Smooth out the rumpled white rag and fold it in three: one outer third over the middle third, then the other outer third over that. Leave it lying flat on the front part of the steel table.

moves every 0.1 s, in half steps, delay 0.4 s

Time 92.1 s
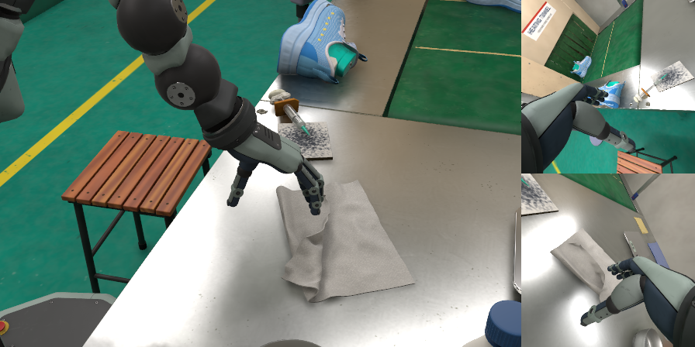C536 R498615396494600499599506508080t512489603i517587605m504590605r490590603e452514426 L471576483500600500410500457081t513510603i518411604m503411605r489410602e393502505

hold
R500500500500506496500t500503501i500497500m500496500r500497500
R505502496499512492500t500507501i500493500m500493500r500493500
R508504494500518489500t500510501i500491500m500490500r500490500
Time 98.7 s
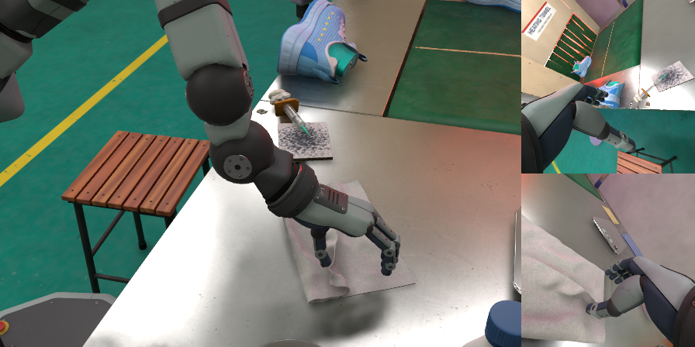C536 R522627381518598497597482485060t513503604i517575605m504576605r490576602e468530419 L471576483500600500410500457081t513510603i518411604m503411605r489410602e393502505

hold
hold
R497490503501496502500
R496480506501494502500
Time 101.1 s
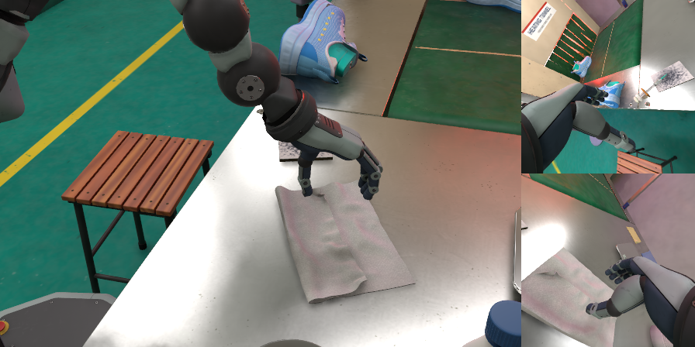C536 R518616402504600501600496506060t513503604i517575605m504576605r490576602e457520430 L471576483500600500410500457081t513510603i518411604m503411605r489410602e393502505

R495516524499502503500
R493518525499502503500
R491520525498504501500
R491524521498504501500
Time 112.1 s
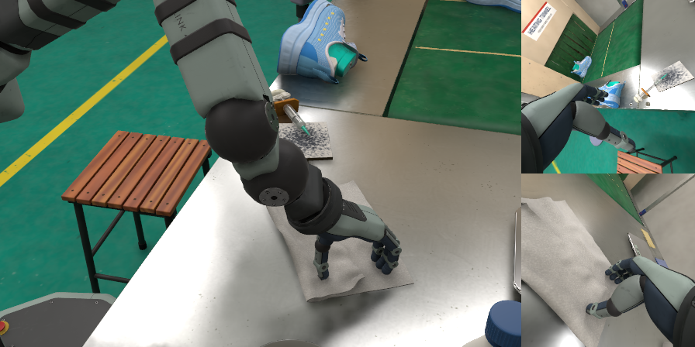C536 R521632383501600500595499530060t512503604i517575605m503575605r490576602e472533405 L471576483500600500410500457081t513510603i518411604m503411605r489410602e393503505

R486502497t501488498i500506500m500508500r500508500
R486502497502500499500t501490497i500504500
Rm500503500
Rm500502500
Rt500501501
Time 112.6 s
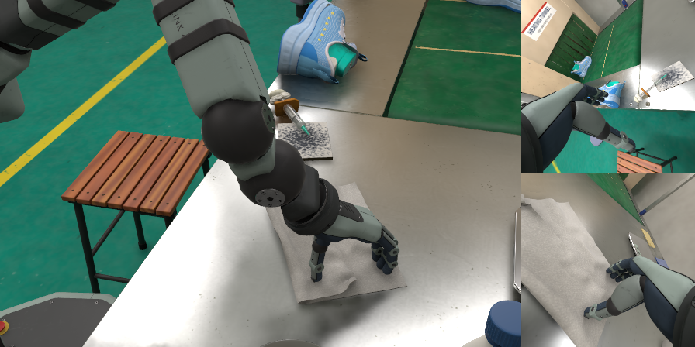C536 R520632383501600500595499530074t512495605i517583605m503582605r490583602e472533405 L471576483500600500410500457081t513510603i518411604m503411605r489410602e393503505

Rt500504502
Rm501501501
hold
Rt500503501
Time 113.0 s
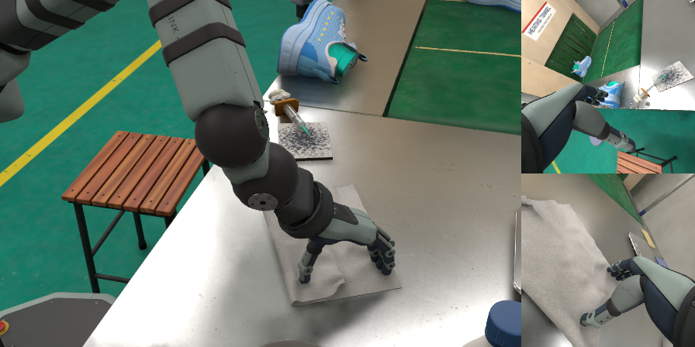C536 R519632382502600501595498530080t513488602i517585605m503586605r490586602e471533404 L471576483500600500410500457081t513510603i518411604m503411605r489410602e393503505

Rt499503501
hold
R498502501497498503500t499503501m500499500
R498502501498498505500
Rt500503500
R498504501t500502500
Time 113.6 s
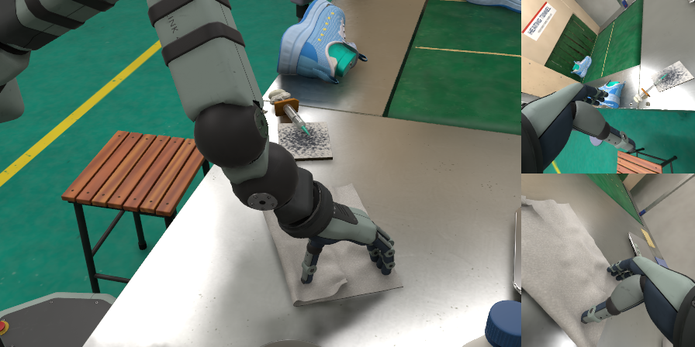C536 R519632382502600501595498530080t513492604i517585605m504587605r489586602e471533404 L471576483500600500410500457081t513510603i518411604m503411605r489410602e393503505

Rt500501500m500498501
hold
hold
R496504500t500499499i500502500m499500501r500502500
R491504499t501496498i500504499m499503501r500504500
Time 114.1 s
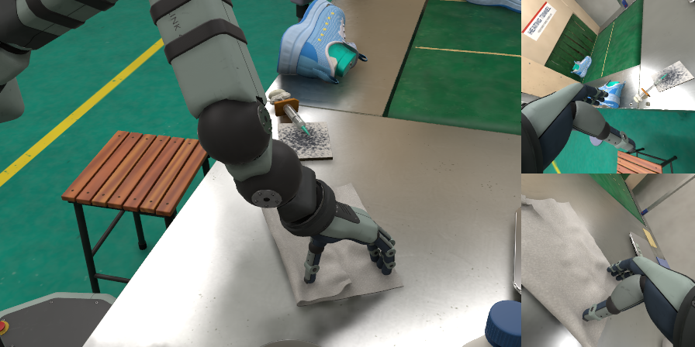C536 R519632382500600500595500531078t512495604i517585605m504587605r489586602e471533404 L471576483500600500410500457081t513510603i518411604m503411605r489410602e393503505

R488504498
Rt500495499m500503500
R496502500t500498501
hold
Rt500500501
Rm500499501
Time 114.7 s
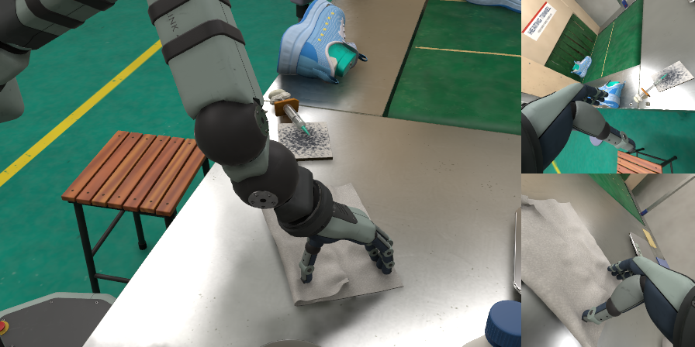C536 R518632382500600500595500531080t513492603i517588605m503589606r489589602e471533404 L471576483500600500410500457081t513510603i518411604m503411605r489410602e393503505

Rt500499500
hold
R498496501500500500500m500498500
R497490499
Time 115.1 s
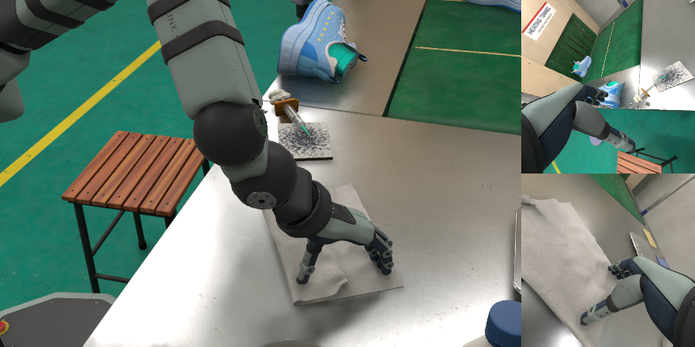C536 R518632382500600500595500531080t513490603i517589604m503591605r489590602e471533404 L471576483500600500410500457081t513510603i518411604m503411605r489410602e393503505

R497482497499500503500
R496478500
R496480502
hold
hold
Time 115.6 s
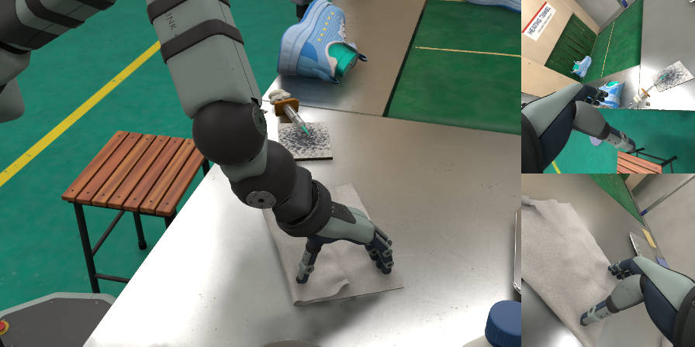C536 R518631382500600500595500531080t513489603i517589604m503590605r489590602e471532404 L471576483500600500410500457081t513510603i518411604m503411605r489410602e393503505

hold
R496496500t500507501i500497501m500498500r500497500
R493494499t500511501i500494501m500494500r500494500
R490492496t500513501i500491501m500491500r500491500
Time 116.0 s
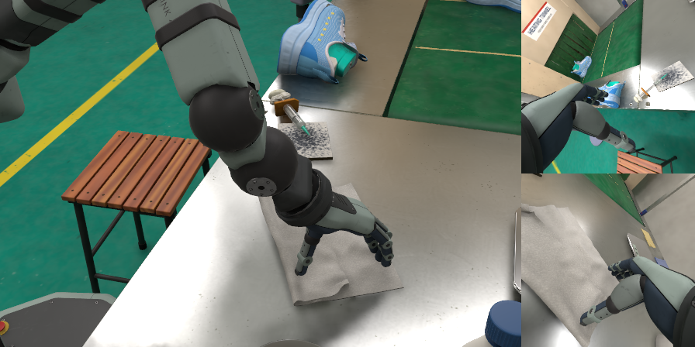C536 R517628382499600500595501531080t513489603i517589604m503589605r489590602e470530405 L471576483500600500410500457081t513510603i518411604m503411605r489410602e393503505

R487494495t500512500i500490500m500489500r500490500
R487494495t499511500i500490500m500489500r500489500
R487494495t499511500i500490500m500489500r500489500
R485496495t500512500i500489500m500489500r500489500
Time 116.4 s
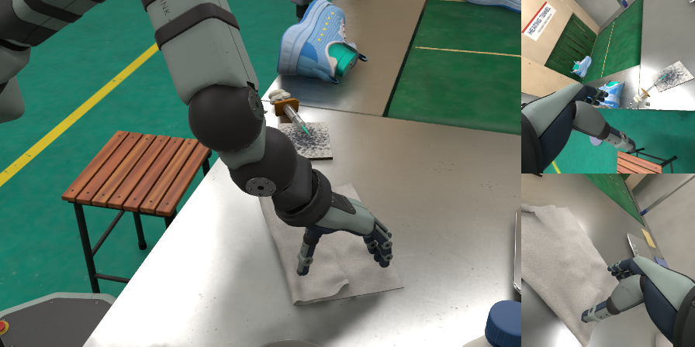C536 R517628382499600500595501531079t513495604i517586605m503587605r490587602e469530405 L471576483500600500410500457081t513510603i518411604m503411605r489410602e393503505

R484496493t500506500i500489500m500489500r500489500
R484496492t500504500i500489500m500489500r500489500
R482498494t500503500i500495500m500495500r500495500
R485502495i500496500m500496500r500496500
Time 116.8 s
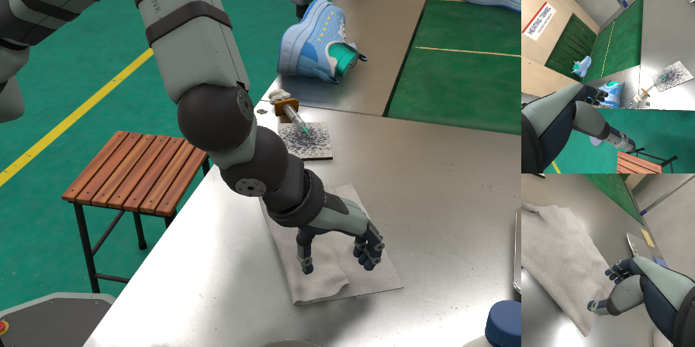C536 R515627380499600500595501531052t512509604i517573605m503574605r490574602e469529404 L471576483500600500410500457081t513510603i518411604m503411605r489410602e393503505

R487504495t500503500m500498500
R493508492i500497500
R501510491t500506499i500495499m500497499
R505508491t501500500i500499500m500499500
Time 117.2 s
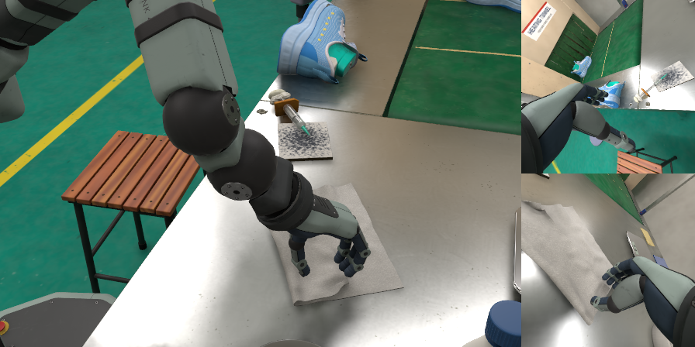C536 R512627379499600500595501531032t512516605i517561605m503561605r490562602e468528402 L471576483500600500410500457081t513510603i518411604m503411605r489410602e393503505

R506506493t500501500i500501500
R506504493t500499500m500501500
R504504494
R504502494
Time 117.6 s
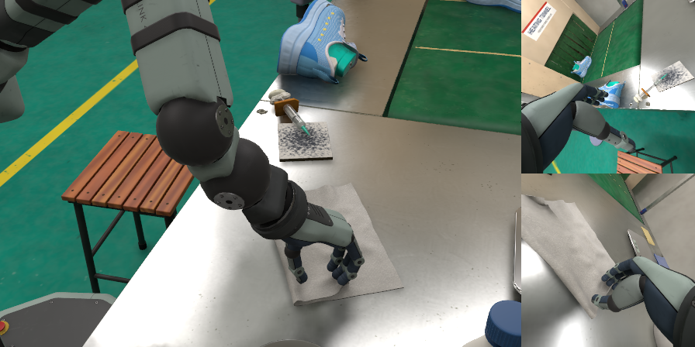C536 R511629377499600500595501531026t513519604i517558605m503559605r490560602e469529400 L471576483500600500410500457081t513510603i518411604m503411605r489410602e393503505

R503502497
hold
hold
hold
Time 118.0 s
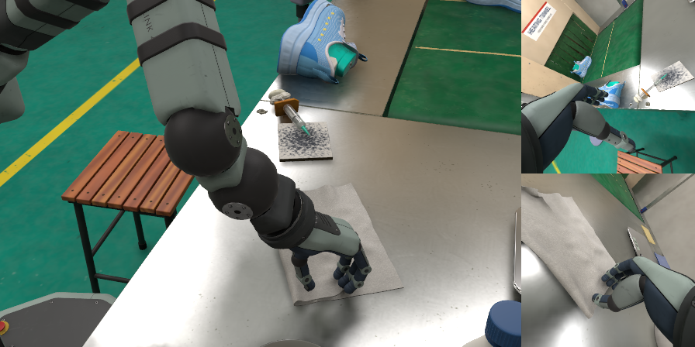C536 R513630375499600500595501531026t513520604i517559605m503559605r490560602e470531399 L471576483500600500410500457081t513510603i518411604m503411605r489410602e393503505

R498498501
R499500498
R499504498
R498506501
R496506502
R496504500
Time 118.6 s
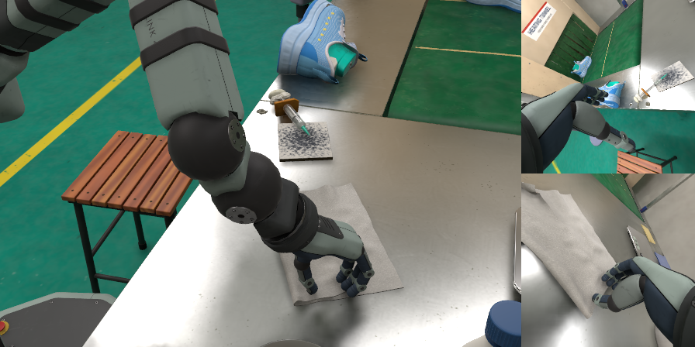C536 R513631375499600500595501531026t513520604i517559605m503559605r490560602e470531398 L471576483500600500410500457081t513510603i518411604m503411605r489410602e393503505

R496506500
R498498501i501501500
hold
Rm500500501
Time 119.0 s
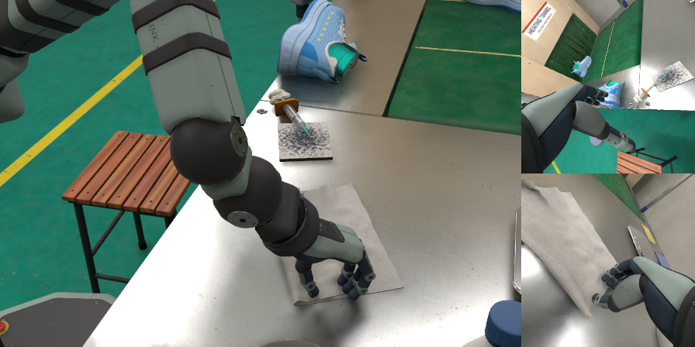C536 R514632374499600500595501531026t513520604i517559605m503559605r490560602e470532398 L471576483500600500410500457081t513510603i518411604m503411605r489410602e393503505

hold
hold
hold
R496490502m500501500
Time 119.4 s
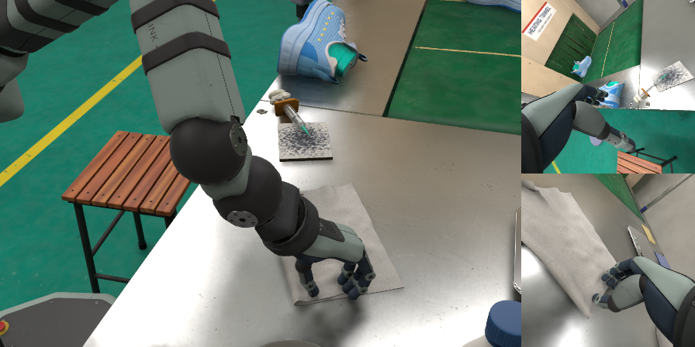C536 R514632374499600500595501531026t513520604i518559605m503559605r490560602e470532398 L471576483500600500410500457081t513510603i518411604m503411605r489410602e393503505

R494482502
R494478507
R494480511
R489482522
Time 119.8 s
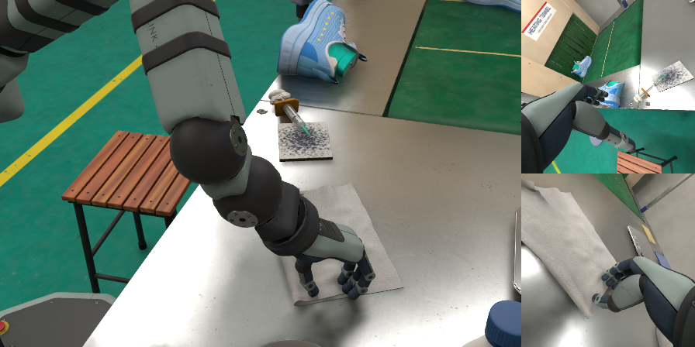C536 R514632374499600500595501531026t513520604i518559605m503559605r490560602e470532398 L471576483500600500410500457081t513510603i518411604m503411605r489410602e393503505

R488482533499498498500
R487486542
R485490547
R482494551
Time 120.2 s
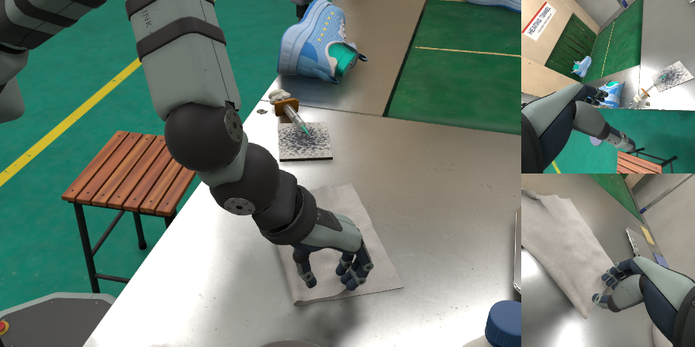C536 R513628376499600500595501531027t513520604i518559605m503560605r490560602e469529400 L471576483500600500410500457081t513510603i518411604m503411605r489410602e393503505

R482496551500498500500
R480500551500496500500
R480502551
R479502550500498500500
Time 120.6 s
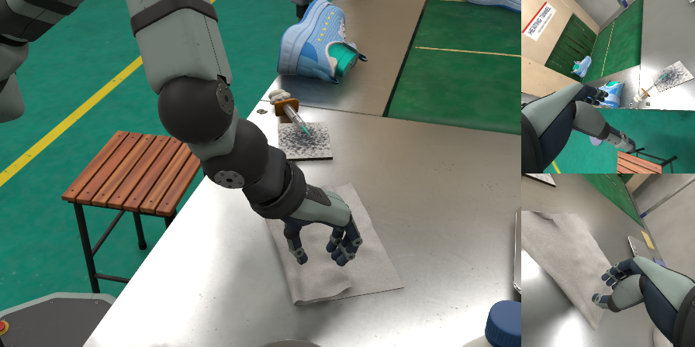C536 R510626384500600499595500532027t513520604i518559605m503560605r490560602e467526407 L471576483500600500410500457081t513510603i518411604m503411605r489410602e393503505

R481500549500496500500
R484498545
R485498543502498499500e492502538
R485500538502496499500
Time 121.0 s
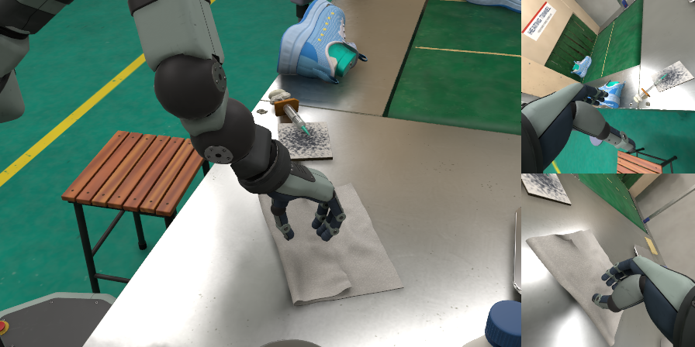C536 R507626395500600499594500533027t513520604i518559605m503560605r490560602e465524415 L471576483500600500410500457081t513510603i518411604m503411605r489410602e393503505

R487504536500496500500
R487506531500496500500
R488510529500496500500
R492510523500496500500
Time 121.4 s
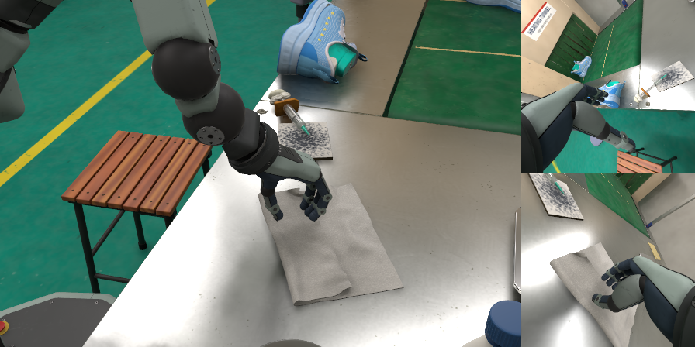C536 R503626405500600500594500535027t513520604i518559605m503560605r490560602e462523423 L471576483500600500410500457081t513510603i518411604m503411605r489410602e393503505

R494508518
R497504510500498500500
R497500503
hold
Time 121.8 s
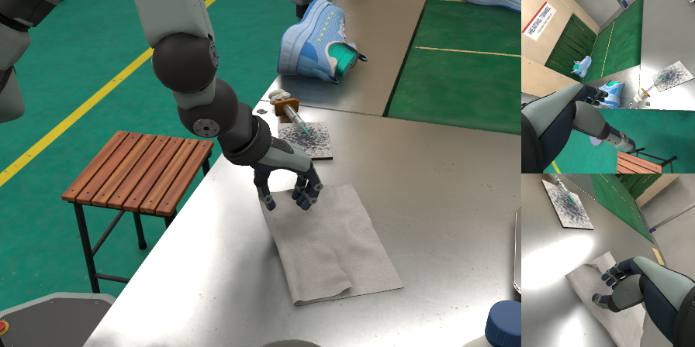C536 R501628412500600500592500538027t513520604i518559605m503560605r490560602e461524428 L471576483500600500410500457081t513510603i518411604m503411605r489410602e393503505

hold
R500498504
R501500508
R503500512
